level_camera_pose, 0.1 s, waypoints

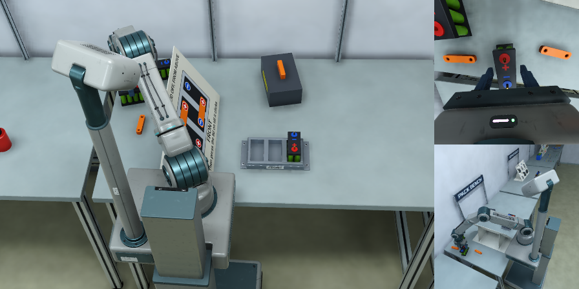R -416 1582 1539, 0 100 0, 19 0 -98, 60. Base. Camera 1660, -4 79 62, 100 5 0
R396896635500600500519500402060 B500500500

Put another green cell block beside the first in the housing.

R396899635500600500519500402060
